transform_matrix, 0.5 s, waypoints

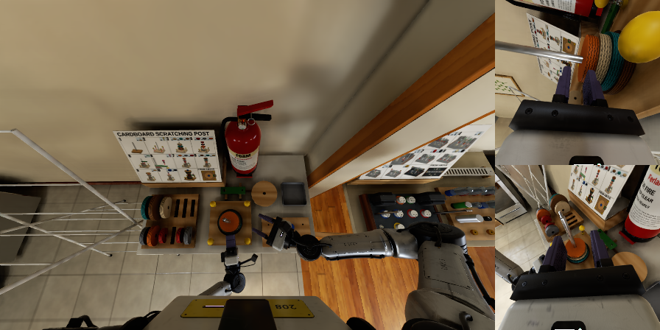R 233 -43 282, 42 86 -28, 90 -44 0, 42. L 178 78 77, 99 13 1, 1 0 -100, 23. Base. Head 0 69. Camera 216 0 913, 36 0 -93, 0 -100 0
right matrix: 0.126 0.897 0.424 0.233 0.250 -0.442 0.861 -0.043 0.960 -0.002 -0.279 0.282; gripper: 0.042
left matrix: 0.131 0.007 0.991 0.178 -0.991 -0.002 0.131 0.078 0.003 -1.000 0.006 0.077; gripper: 0.023
base: 0.000 0.000 0.000
head: 0.001 1.201

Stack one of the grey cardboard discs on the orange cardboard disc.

right matrix: 0.126 0.897 0.424 0.233 0.249 -0.442 0.862 -0.043 0.960 -0.003 -0.279 0.282
left matrix: 0.442 -0.222 0.869 0.174 -0.864 -0.364 0.347 0.126 0.239 -0.904 -0.353 0.142; gripper: 0.029
